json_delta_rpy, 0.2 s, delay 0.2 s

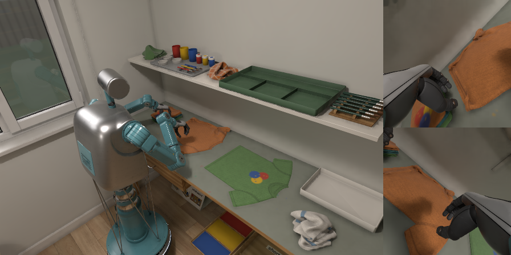R 469 -73 921, 12 -1 -99, 98 -13 12, 29, tips 15 25 124, 21 68 126, 4 69 125. L 542 200 919, 9 0 -100, -99 8 -9, 30, tips 15 -24 125, 21 -69 126, 4 -69 125. Base. Camera -424 -1249 1875, 54 66 -52, 73 -68 -9

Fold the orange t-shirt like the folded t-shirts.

{"right": {"position": {"x": -5.8, "y": 0.2, "z": -24.0}, "rotation": {"roll": 0.0, "pitch": 2.6, "yaw": -2.1}, "grip": 0.29}, "left": {"position": {"x": 3.0, "y": -2.5, "z": -22.6}, "rotation": {"roll": 0.1, "pitch": 2.0, "yaw": 0.0}}}
